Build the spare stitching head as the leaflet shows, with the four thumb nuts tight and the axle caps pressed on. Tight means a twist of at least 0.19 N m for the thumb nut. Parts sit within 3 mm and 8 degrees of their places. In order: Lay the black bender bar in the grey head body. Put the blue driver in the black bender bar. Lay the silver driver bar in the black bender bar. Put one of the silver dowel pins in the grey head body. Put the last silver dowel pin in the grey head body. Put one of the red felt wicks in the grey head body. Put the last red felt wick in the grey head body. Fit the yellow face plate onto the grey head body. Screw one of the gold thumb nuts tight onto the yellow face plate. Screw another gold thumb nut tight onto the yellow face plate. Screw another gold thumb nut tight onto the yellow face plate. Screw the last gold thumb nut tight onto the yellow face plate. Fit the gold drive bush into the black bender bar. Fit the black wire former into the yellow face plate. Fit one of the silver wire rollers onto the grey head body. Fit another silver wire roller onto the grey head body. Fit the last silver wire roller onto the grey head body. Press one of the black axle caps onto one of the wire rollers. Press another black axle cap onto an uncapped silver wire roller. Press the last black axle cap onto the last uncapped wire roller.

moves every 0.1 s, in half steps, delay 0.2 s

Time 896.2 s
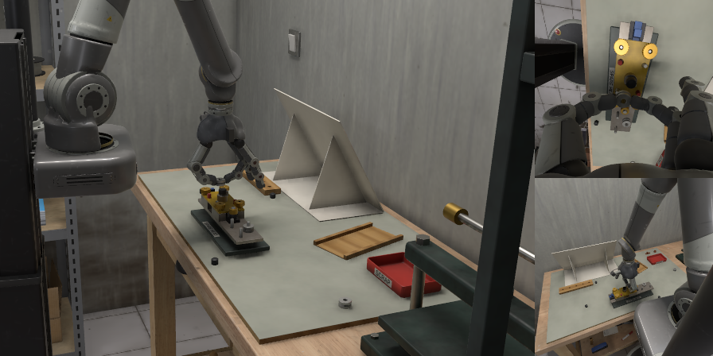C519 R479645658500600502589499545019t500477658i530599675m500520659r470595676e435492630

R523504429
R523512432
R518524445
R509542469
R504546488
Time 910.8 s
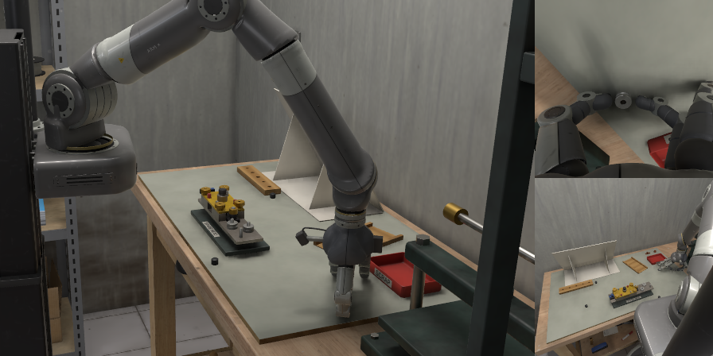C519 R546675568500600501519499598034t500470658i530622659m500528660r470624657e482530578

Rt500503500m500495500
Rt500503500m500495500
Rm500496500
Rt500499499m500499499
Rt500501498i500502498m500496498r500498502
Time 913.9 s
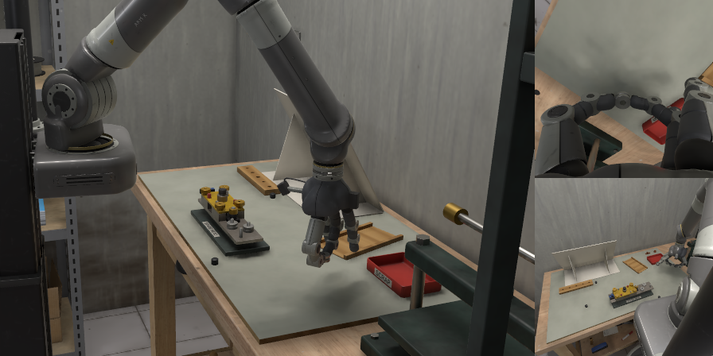C519 R533655580500600502549498587020t500475657i530606671m500519660r470598675e468511590

R463496537500526503500
R464496536500526503500
R466496537502524501500
R466496537500524500500
R464496536500524500500
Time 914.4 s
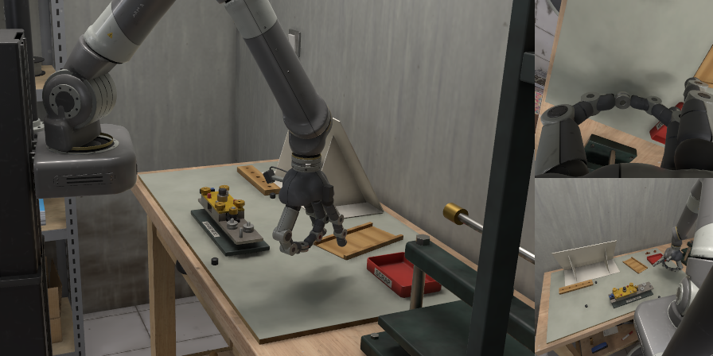C519 R524654588500600502567499574020t500475657i530606671m500519660r470598675e465506596

R464496536502524501500
R464496536502526501500
R466494534500526500500
R464496536499524502500
R464496536499524502500
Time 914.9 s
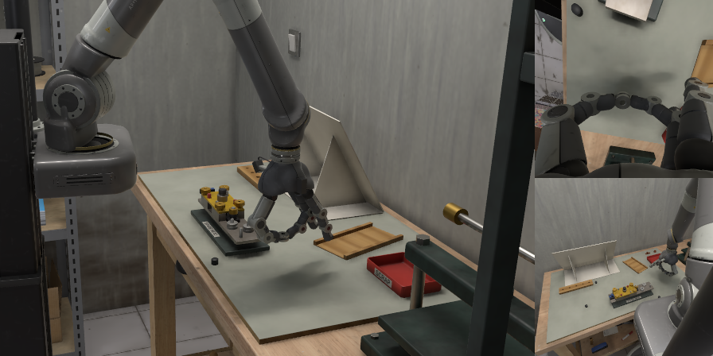C519 R513653599501600502585498553020t500475657i530606671m500519660r470598675e458501605

R464498536502526501500
R464496536502526501500
R463496537500524500500
R462496542500522500500
R461498546502518501500
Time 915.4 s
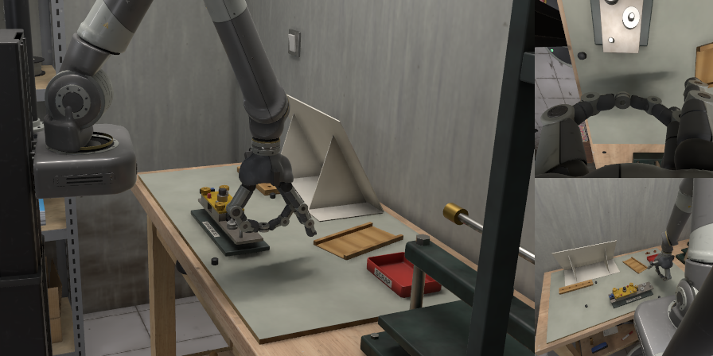C519 R502652608501600502595499531020t500475657i530606671m500519660r470598675e452497612

R465498554502512501500
R468504556
R473512550
R480518535500500500500
R493520515
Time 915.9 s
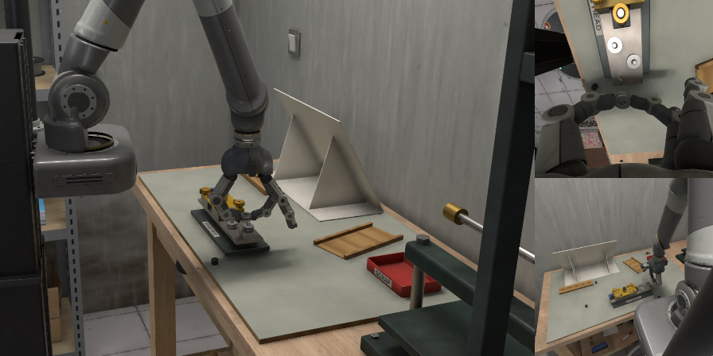C519 R493653622501600502598499521020t500475657i530606671m500519660r470598675e448496619

R499516502
R501506498
hold
hold
hold
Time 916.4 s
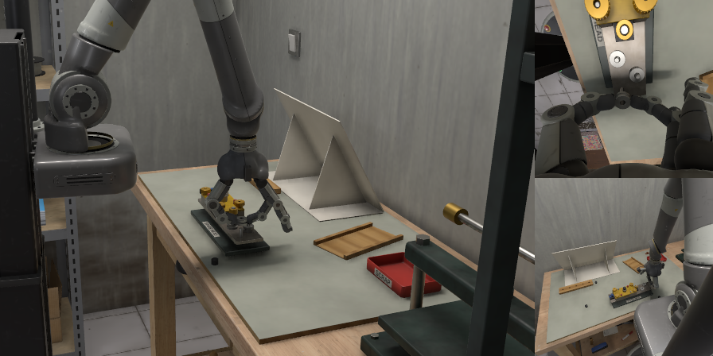C519 R492656624501600502598499521020t500475657i530606671m500519660r470598675e451497621

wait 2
R498502499
R498504499
R500506497
R501506498
R500504500
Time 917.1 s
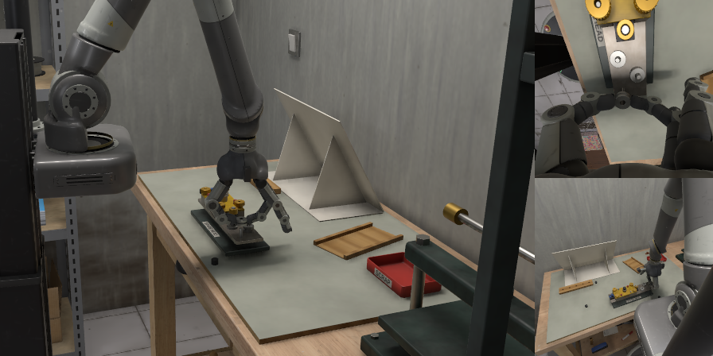C519 R492657624501600502598499521020t500475657i530606671m500519660r470598675e452498621

R500504500t500504499m500492495r500499500
R500506500
R500506500
R500506500m500492497r500498501
R500508500
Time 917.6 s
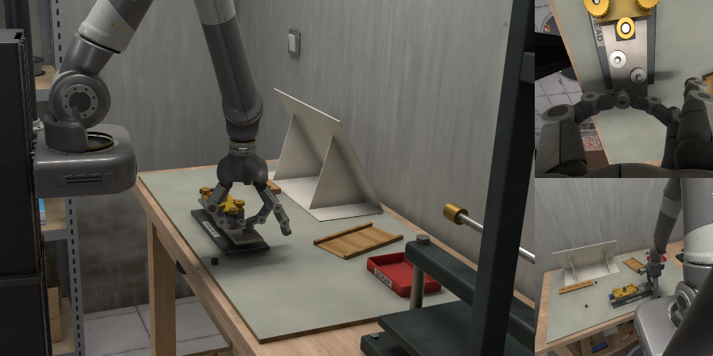C519 R492658624501600502598499521020t500475658i530606671m500518659r470597676e454499621

R500508500
R500508500t500505498
R500506500
R500506500m500493497
R500506500
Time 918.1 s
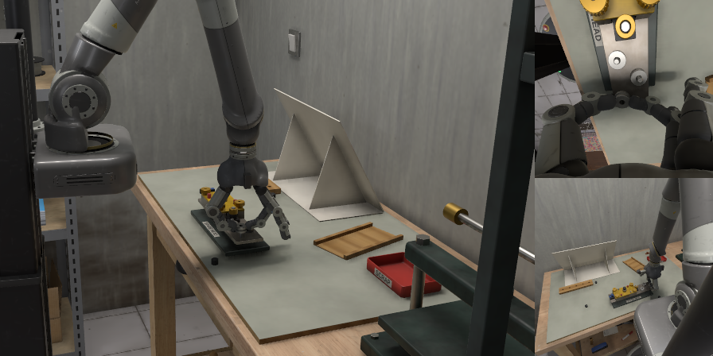C519 R492661624501600502598499521017t500476657i530606671m500517659r470595677e456500621

R500506500m500494498
R500508500t500504499m500495498
R500508500t500503499i500501499m500496498r500502499
R500506500t500502499i500503498m500497498r500505497
R500506500i500504497m500498499r500508495
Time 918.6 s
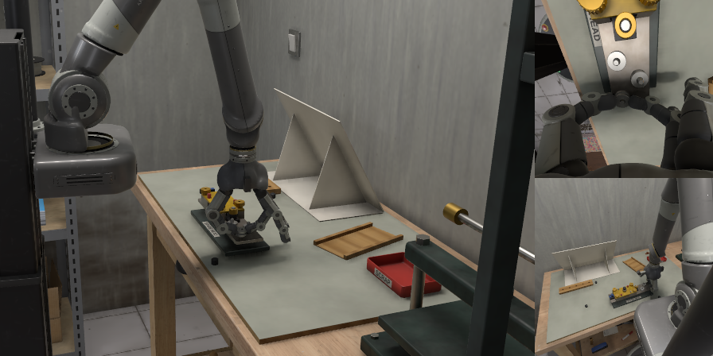C519 R492662624501600502598499521016t500477658i530606671m500517659r470595677e458501622

R500506500t500501499i500504497r500511494
R500506500t500501500i500505496m500499500r500512494
R500508500r500511494
Ri500504497r500507495
R500500500i500503498m500498499r500505496
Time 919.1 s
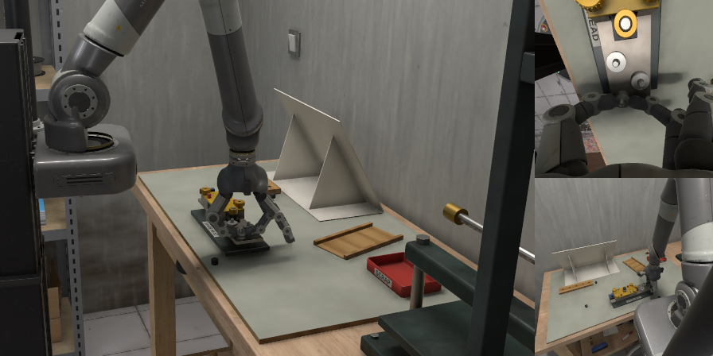C519 R492664624501600502598499521016t500477658i530611668m500517659r470607670e459502622

Rt500501500i500501499m500497499r500502499
Ri500499501r500499501
Ri500498502
Ri500497502r500500499
Ri500499500m500496498r500499500
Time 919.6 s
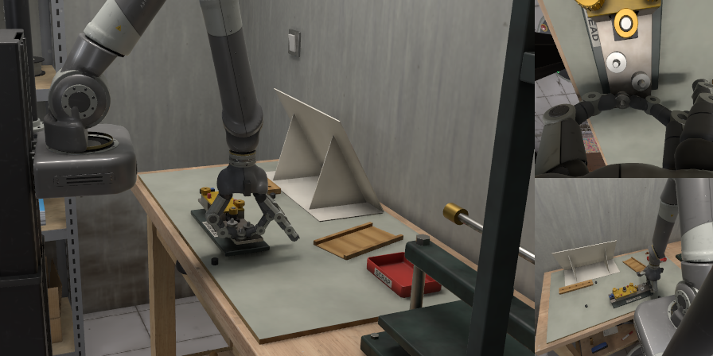C519 R492665624501600502598499521016t500477658i530614666m500517660r470614666e460503622

Ri500501499r500499501
Rm500498499r500499501
Rt500499500i500501500m500501500
Rt500498500m500502500
Rt500496500i500499501m500503500r500501500
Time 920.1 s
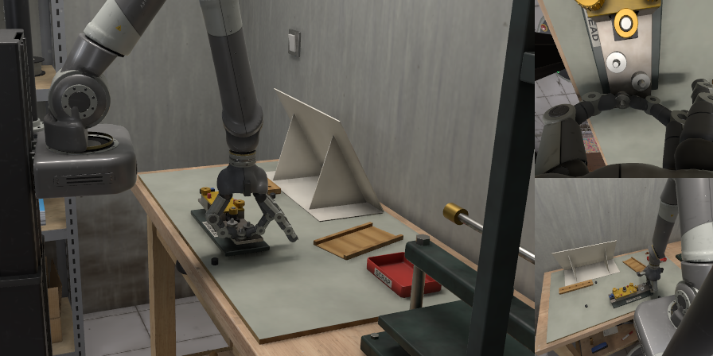C519 R492665624501600502598499521017t500477658i530614666m500517660r470612667e460503622

Rt500495500m500505500
Rt500491501i500503497m500510500r500504497
Rt500491501i500507494r500506495
Rt500492501i500509493r500505496
Ri500508494r500506495
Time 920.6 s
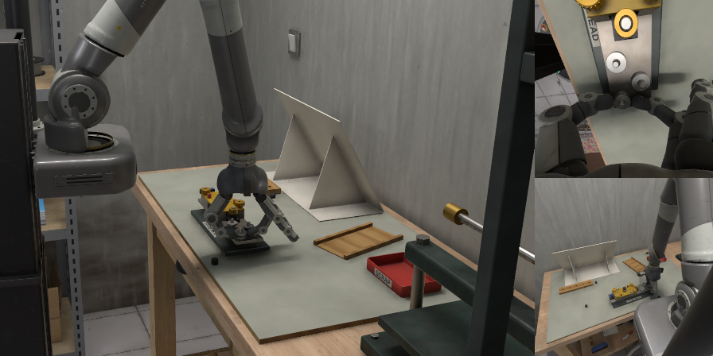C519 R492665624501600502598499521033t500470657i530616664m500526660r470614666e460503622

Rt500501500
R501500498t500503500i500502498m500501501r500505496
Rr500505496
Rt500502500i500503497m500501501r500505496
Rm500502501r500505496
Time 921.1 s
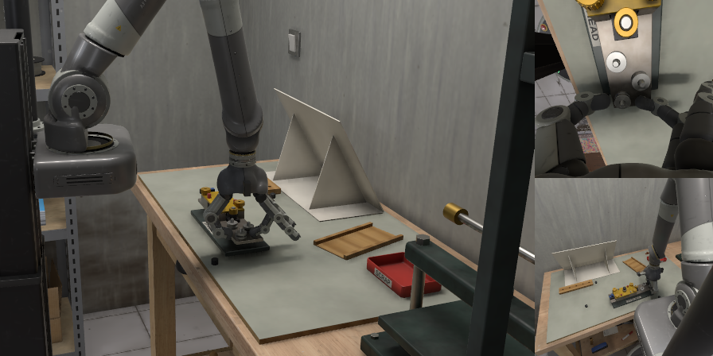C519 R492665624501600502598499521036t500468658i530622659m500528660r470620661e460503622

hold
hold
R500498500
R500490500e500490503
R500474500e502474504
